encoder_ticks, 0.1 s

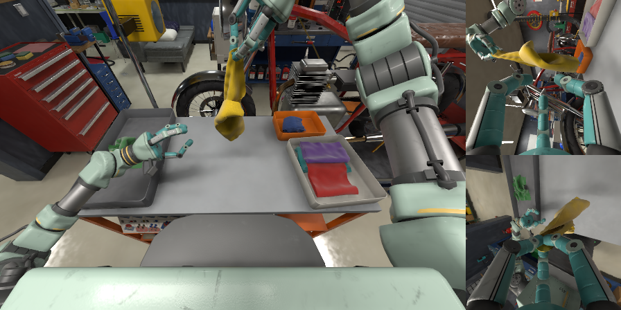R joints 97 16 -44 79 153 -136 -117, 502 -9 1350, -1 55 -84, -48 -74 -47, 1, tips 0 -7 146, 7 3 145, -9 5 146. L joints 11 51 -17 118 148 -38 -37, 452 153 1141, 39 -91 15, -41 -32 -86, 41, tips 0 29 147, 24 -14 147, -25 -14 147. Torso joints 457. Base. Head 0 52. Camera 101 2 1486, 61 0 -79, 0 -100 0
3147,2228,1546,2949,3792,497,715,1,0,-7,146,7,3,145,-9,5,146,2172,2631,1851,3393,3728,1612,1626,41,0,29,147,24,-14,147,-25,-14,147,457,0,0,2048,2048,2639

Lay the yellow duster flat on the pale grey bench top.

3147,2229,1546,2949,3793,497,715,0,0,-2,144,3,1,142,-3,2,143,2175,2665,1841,3445,3666,1672,1630,57,0,40,147,34,-20,147,-35,-20,147,457,0,0,2048,2047,2639
